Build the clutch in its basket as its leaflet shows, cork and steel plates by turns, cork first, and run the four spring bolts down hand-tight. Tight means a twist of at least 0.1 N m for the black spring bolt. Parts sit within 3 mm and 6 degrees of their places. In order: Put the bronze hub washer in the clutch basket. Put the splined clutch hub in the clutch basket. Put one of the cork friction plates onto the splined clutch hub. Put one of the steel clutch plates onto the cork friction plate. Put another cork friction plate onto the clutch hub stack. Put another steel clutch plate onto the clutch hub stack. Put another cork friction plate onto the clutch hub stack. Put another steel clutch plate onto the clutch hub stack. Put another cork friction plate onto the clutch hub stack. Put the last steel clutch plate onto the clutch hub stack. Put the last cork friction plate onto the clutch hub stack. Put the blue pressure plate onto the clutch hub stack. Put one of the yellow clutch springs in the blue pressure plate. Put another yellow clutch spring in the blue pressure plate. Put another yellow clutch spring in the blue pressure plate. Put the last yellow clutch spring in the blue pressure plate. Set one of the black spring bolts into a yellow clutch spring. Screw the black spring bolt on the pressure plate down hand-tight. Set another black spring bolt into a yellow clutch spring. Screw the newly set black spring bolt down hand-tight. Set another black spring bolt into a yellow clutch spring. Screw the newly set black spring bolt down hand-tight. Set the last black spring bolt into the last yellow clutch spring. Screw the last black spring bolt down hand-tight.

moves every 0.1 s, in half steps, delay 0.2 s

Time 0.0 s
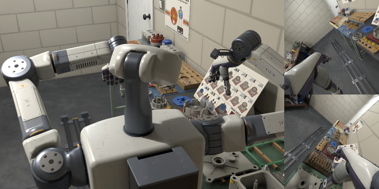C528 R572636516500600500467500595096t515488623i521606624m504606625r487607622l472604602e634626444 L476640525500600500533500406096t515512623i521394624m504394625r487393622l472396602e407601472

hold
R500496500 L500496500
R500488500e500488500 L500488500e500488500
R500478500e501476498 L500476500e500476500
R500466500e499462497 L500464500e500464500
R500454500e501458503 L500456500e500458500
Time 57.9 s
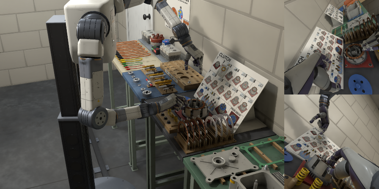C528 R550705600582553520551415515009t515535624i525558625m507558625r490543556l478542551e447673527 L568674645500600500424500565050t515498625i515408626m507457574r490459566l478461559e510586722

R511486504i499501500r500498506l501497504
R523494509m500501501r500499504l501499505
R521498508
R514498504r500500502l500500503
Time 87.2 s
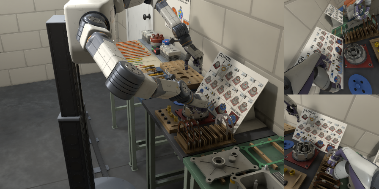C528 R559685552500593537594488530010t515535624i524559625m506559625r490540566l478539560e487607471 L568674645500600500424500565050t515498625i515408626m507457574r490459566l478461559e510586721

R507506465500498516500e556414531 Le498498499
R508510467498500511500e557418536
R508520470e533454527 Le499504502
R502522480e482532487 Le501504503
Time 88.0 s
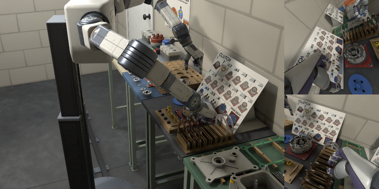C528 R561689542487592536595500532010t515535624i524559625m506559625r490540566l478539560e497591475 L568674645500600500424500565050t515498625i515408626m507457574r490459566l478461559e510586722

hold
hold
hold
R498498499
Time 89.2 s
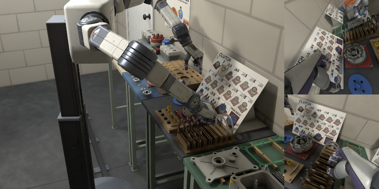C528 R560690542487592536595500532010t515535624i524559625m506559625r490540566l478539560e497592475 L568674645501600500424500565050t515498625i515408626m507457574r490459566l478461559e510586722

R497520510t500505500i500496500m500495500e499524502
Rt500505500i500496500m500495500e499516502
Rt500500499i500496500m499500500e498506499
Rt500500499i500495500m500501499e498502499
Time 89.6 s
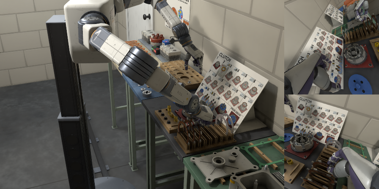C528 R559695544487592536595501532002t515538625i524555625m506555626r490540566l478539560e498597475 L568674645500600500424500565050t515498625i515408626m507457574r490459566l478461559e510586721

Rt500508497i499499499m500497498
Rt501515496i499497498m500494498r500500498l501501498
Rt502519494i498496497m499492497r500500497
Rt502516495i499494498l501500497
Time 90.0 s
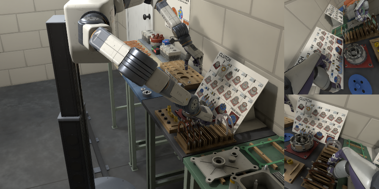C528 R559695544487592536595500532000t515539624i524554626m506554625r490540566l479539560e497598475 L568674645501600500424500565050t515498625i515408626m507457574r490459566l478461559e510586721

R500498500i498493497m499491496r500500497l500500497e500500500
R500482500r500500497e490500494
R499460502l500500498e476498486
R497434510r500500497l501501498e464496479
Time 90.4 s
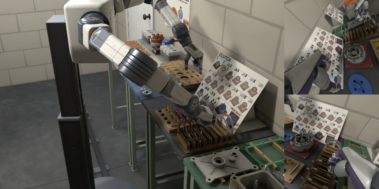C528 R559694544487592536595500532000t515541625i523554625m506554625r491540562l479539556e497598475 L568674645500600500424500565050t515498625i515408626m507457574r490459566l478461559e510586721

R491420523e460494476
R480418549501500494500r500501497l500501498e466504482
R474428571501502487500
R477450575501504475500
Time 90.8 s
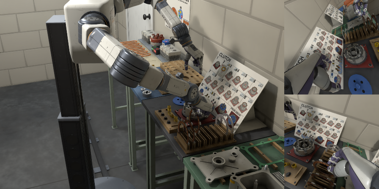C528 R558681547488592536595500532000t515540625i523555625m506553625r491540559l479540554e491597471 L568674645501600500424500565050t515498625i515408626m507457574r490459566l478461559e510586721

R483468567502506469500r499501499l500501498e478560498
R489478561504508463500e478576506
R493484566502508457500
R497486575504508451500t501515495r500501499
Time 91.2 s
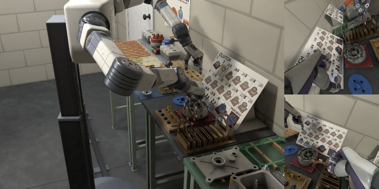C528 R555672561504593537594484529000t515540625i523555625m506553625r490541557l479541552e487603470 L568674645500600500424500565050t515498625i515408626m507457574r490459566l478461559e510586721

R501492584504510446500
R504498591505510445500
R505506594504512442500e504626575
R504516591504512442500e500622586
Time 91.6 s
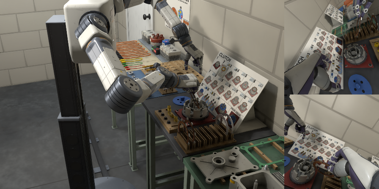C528 R556669576536585537585453523000t515540625i523555625m506553625r490542556l478542551e485621475 L568674645500600500424500565050t515498625i515408626m507457574r490459566l478461559e510586721

R502526583503512441500e490614592
R499536576503510441500e480604595
R494546564502510443500e480586593
R489558554502510445500e485570589
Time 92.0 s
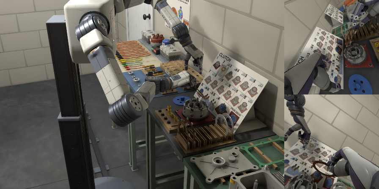C528 R558672592568564535563424516000t515540625i523555625m506553625r490542556l478542551e485645491 L568674645500600500424500565050t515498625i515408626m507457574r490459566l478461559e510586721

R486562538502508457500
R487562525501504470500
R494542510
R498520503
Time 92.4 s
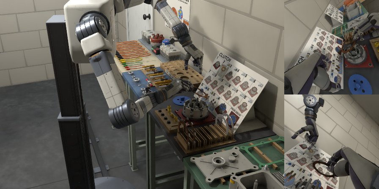C528 R557682602587538531536407511000t515540625i523555625m506553625r490542556l478542551e482660508 L568674645500600500424500565050t515498625i515408626m507457574r490459566l478461559e510586721

hold
R500500500500500500500
Rt500514494i499494498m500491495r500501499
R500504500498500499500
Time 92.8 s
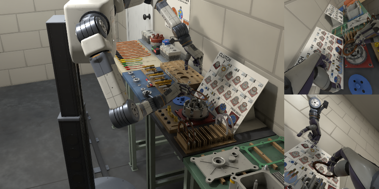C528 R556686603589535531533406511000t515540625i523555625m506553625r490542556l478542551e482662512 L568674645500600500424500565050t515498625i515408626m507457574r490459566l478461559e510586721

R496518500495500497500
R491532499492498498500
R489542498490498497500
R490544497490498501500
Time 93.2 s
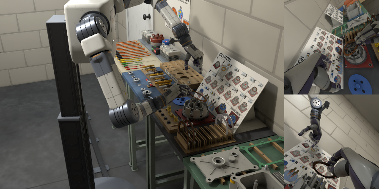C528 R556689603589534530532406513000t515540624i523555625m507553625r490543556l478542551e482662512 L568674645500600500424500565050t515498625i515408626m507457574r490459566l478461559e510586721

R488544497490500508500
R488542497493500516500
R490540497491500523500
R493536496493500524500
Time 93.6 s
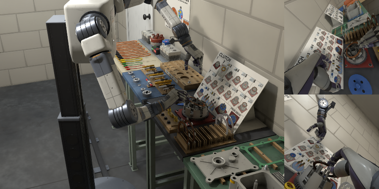C528 R554697602588538528534408519000t515540624i523554625m507553625r490543556l478542551e481663514 L568674645500600500424500565050t515498625i515408626m507457574r490459566l478461559e510586721

R495528497493500519500
R497522498496500514500t500510497i500497499m499495498
Rt500502500i500499500m500499500
Rt500499500i500502500m500502500
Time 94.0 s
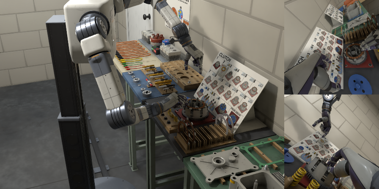C528 R552704602582551526546414523000t515539625i523554625m507552624r490543556l478542551e478663512 L568674645501600500424500565050t515498625i515408626m507457574r490459566l478461559e510586721

R497502501t500499499i500504500m500504500
R491502499t500499499i500504500m500504500
R481500493
R474494489
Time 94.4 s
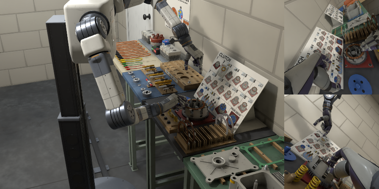C528 R551705601581553526548415524007t514535625i523557625m507556625r490543556l478542551e478663512 L568674645500600500424500565050t515498625i515408626m507457574r490459566l478461559e510586721

R480484490
R493482496i500499500m500501500r500499502l500499501e503494488
R511486504t501500500i501500500r500498506l500498505
R521494508m499501500r500499504l500499504
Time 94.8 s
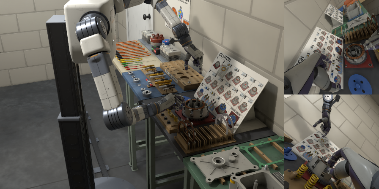C528 R547703600581553526548415524009t514534625i523559625m507558625r490543556l478542551e476663510 L568674645501600500424500565050t515498625i515408626m507457574r490459566l478461559e510586721

R521496508r500499507l500500505
R513498505l501499504
Rr500499504
Rr500500502l501499502
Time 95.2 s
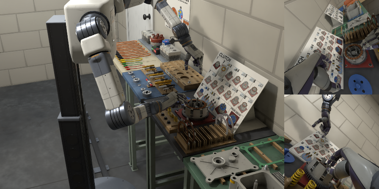C528 R551702601581553526548415524009t515534625i524559625m506559625r490541562l478540556e478663510 L568674645500600500424500565050t515498625i515408626m507457574r490459566l478461559e510586721

Rl500500501
Rl500500501
hold
R499488495499500502500
R497474486498500503500
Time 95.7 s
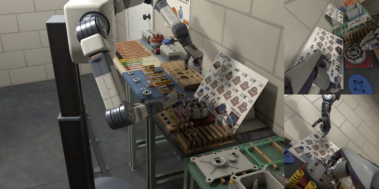C528 R551702601581553526548415524009t515534625i524559625m506559625r490540565l479539559e478663510 L568674645500600500424500565050t515498625i515408626m507457574r490459566l478461559e510586721

R515464471495502516500
R537462457491502532500
R558462446487502541500e531450444
R564466443486502547500e551438446
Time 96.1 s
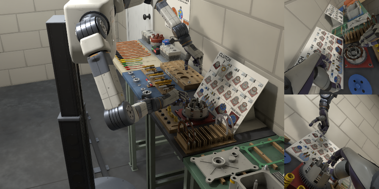C528 R552697597577559524554420525009t515534625i524559625m506559625r490540566l479539559e478661506 L568674645501600500424500565050t515498625i515408626m507457574r490459566l478461559e510586721

R569470443486502550500e564428452
R570472441486502550500e573420460
R568476440486502550500e577412469
R568480440485504549500e577406476
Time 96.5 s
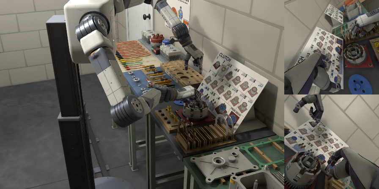C528 R564692586555582517576443530009t515534625i524559625m506559625r490540566l479539559e486649496 L568674645500600500424500565050t515498625i515408626m507457574r490459566l478461559e510586721

R568480440485504549500
R571484440485504552500
R568488440487502548500
R568492440489502542500
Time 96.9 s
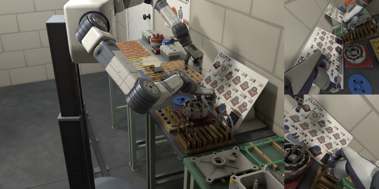C528 R577688573525597507591474533009t515534625i524559625m506559625r490540566l479539559e501632491 L568674645500600500424500565050t515498625i515408626m507457574r490459566l478461559e510586721

R557502450493502528500
R541512462496502514500
R523516477
hold
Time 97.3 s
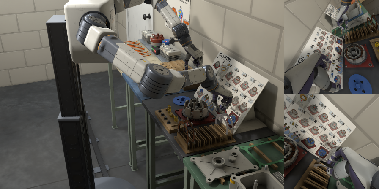C528 R589688562501600500595499533009t515534625i524559625m506559625r490540566l479539559e511619493 L568674645500600500424500565050t515498625i515408626m507457574r490459566l478461559e510586721

hold
R497500501500500500500
hold
R500500500
R501502498
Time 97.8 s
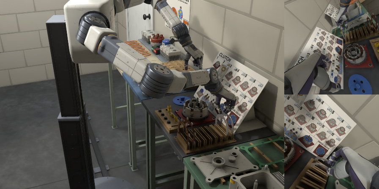C528 R590689560500600500595500532009t515534625i524559625m506559625r490540566l479539559e512619494 L568674645500600500424500565050t515498625i515408626m507457574r490459566l478461559e510586721

R500508500
R500516500502500501500
R500524500
R500526500t500506500i500495500m500496500
R500524500
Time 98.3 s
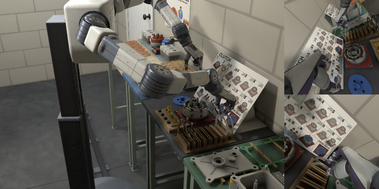C528 R590690560500600500595500532009t515534625i524559625m506559625r490540566l479539559e512619494 L568674645500600500424500565050t515498625i515408626m507457574r490459566l478461559e510586721

R500518500t500506500i499494500m500496501
R500510500t500505500i499495500m500496501
Rt500501500i500499500m500495500
Rt500507497i499497498m500498498
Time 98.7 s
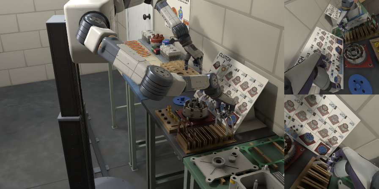C528 R590695560500600500595500532001t515539625i524555626m506555625r490540566l479539559e512621495 L568674645500600500424500565050t515498625i515408626m507457574r490459566l478461559e510586721

Rt501513495i499495498m500497497r500500498l500501498
Rt502518493i498493497m499496496r500500497l501500497
R500490500t502515494m499494496l501500497
R500472500i498492497r500500497l501500498e504480493
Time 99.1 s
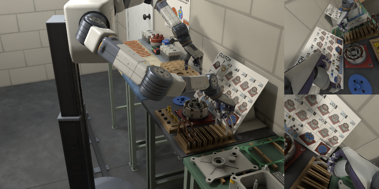C528 R590696560500600500595500532000t515541624i524554625m506554625r490540565l479539559e512622495 L568674645500600500424500565050t515498625i515408626m507457574r490459566l478461559e510586721

R498450503m500494497r500500497l500500498
R497430510499500502500l500500498
R488420528500500500500r499500497l500500498
R478420552502500492500
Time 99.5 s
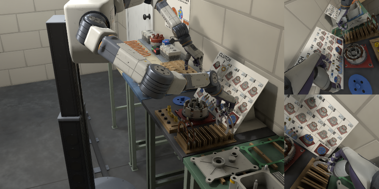C528 R590691560500600501595500532000t515542624i524554626m506554624r491540561l479539555e512619494 L568674645500600500424500565050t515498625i515408626m507457574r490459566l478461559e510586721

R467432567506500482500t501514495r500501497l500501498
R459450569511500467500
R449466565515500455500
R437478563518500450500t502514495r499501499l500501499e458562489
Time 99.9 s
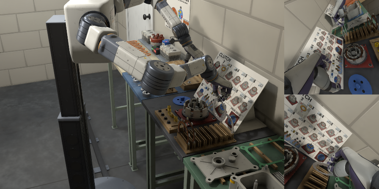C528 R587676569505600502595494532000t515542624i524553626m506554625r490540559l479540553e513615493 L568674645500600500424500565050t515498625i515408626m507457574r490459566l478461559e510586721

R433486558519500448500e451574496
R429496558520500447500e445586507
R429504558518498446500r500501499l500501499e439596517
R430512556518500446500e435598527
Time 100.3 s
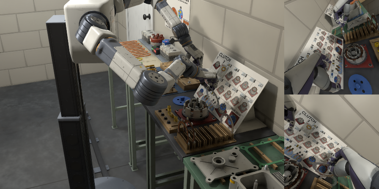C528 R577670582536592512588462530000t515542624i524553626m506554625r490542557l478541552e506626492 L568674645500600500424500565050t515498625i515408626m507457574r490459566l478461559e510586721

R434522552518500446500e435594536
R443534550518500446500e437586544
R453546544518500446500e447576550
R463560539517500447500e462564559
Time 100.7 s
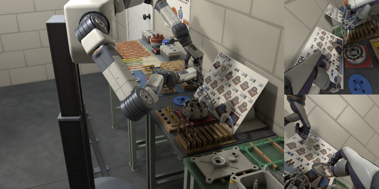C528 R565670593566571523568430523000t515542624i524553626m506554625r490542556l478542551e494644496 L568674645501600500424500565050t515498625i515408626m507457574r490459566l478461559e510586721

R473566533515498455500
R485566526511498469500
R493554516506498482500
R497530505
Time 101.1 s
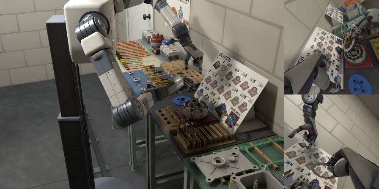C528 R558679601586542529540409513000t515542624i524553626m506554625r490542556l478542551e486657507 L568674645501600500424500565050t515498625i515408626m507457574r490459566l478461559e510586721

hold
hold
R500500500
R500502500
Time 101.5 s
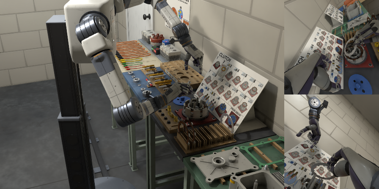C528 R557686603589534531532406511000t515542624i524553626m506554625r490542556l478542551e485660512 L568674645500600500424500565050t515498625i515408626m507457574r490459566l478461559e510586721

R500512500503498502500
R501526498508496502500
R501538498508496502500
R498544499506496501500
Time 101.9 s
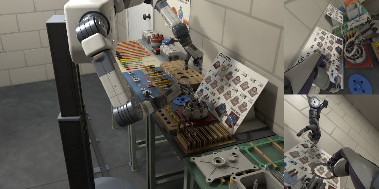C528 R557687603588535532533406511000t515542624i524553626m506554625r490542556l478542551e485660512 L568674645500600500424500565050t515498625i515408626m507457574r490459566l478461559e510586721

R495542497503498502500
R490536497501500503500
R490530497499500506500
R492528498497500510500
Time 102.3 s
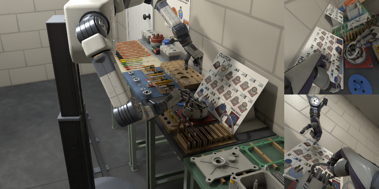C528 R557695602587534535534406507000t515542624i524553626m506554625r490542556l478542551e485662515 L568674645500600500424500565050t515498625i515408626m507457574r490459566l478461559e510586721

R497522498497500510500
R498516499496500507500
R500508500
R500504500
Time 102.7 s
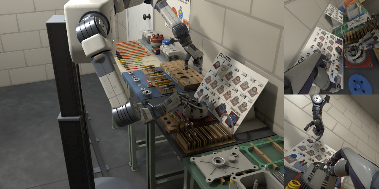C528 R555701602585539535539408509000t515541624i524553626m506554625r490542556l478542551e484663515 L568674645500600500424500565050t515498625i515408626m507457574r490459566l478461559e510586721

Rm499495498r500501500
hold
hold
R500500500502500501500t501508497i499496498m500497499
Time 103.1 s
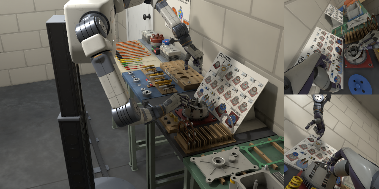C528 R555702602585541534540409510000t515541624i524553626m506554625r490543556l478542551e483663515 L568674645500600500424500565050t515498625i515408626m507457574r490459566l478461559e510586721

Rt500501500i500499500m501500500
R497502498t500498500i500502500m500502500r500499500
R492500498t500496500i500504500m500504500
R479492492t500495500i500507500m500506500r500499502l500499501
R469482486t500495500i500505500m500503500r500497503l500498504
R474468473498498508500r500498506l501497504
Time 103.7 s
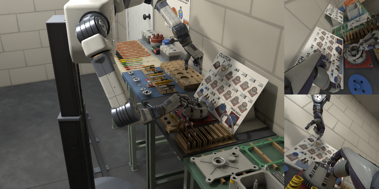C528 R554702602585541535540409509004t515538625i524556625m506557625r490542556l478542551e483663515 L568674645500600500424500565050t515498625i515408626m507457574r490459566l478461559e510586721

R489454461496496519500r500499504l501499505e496462428
R502452443498494531500r500500503e500444409
R508460432497492540500t500501500r500500502l500500503e500430402
R513466424496490546500r500500502
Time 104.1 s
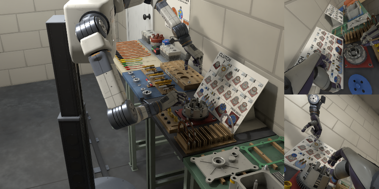C528 R550695596580548535547413511011t515534625i524560626m506559625r490540562l479539556e481659506 L568674645501600500424500565050t515498625i515408626m507457574r490459566l478461559e510586721

R513468424496490546500r500500502l500500502
R511474423495490548500i500499500r500500502
R512476421495490548500r500500502
R512478421496490549500l501500501e508394435
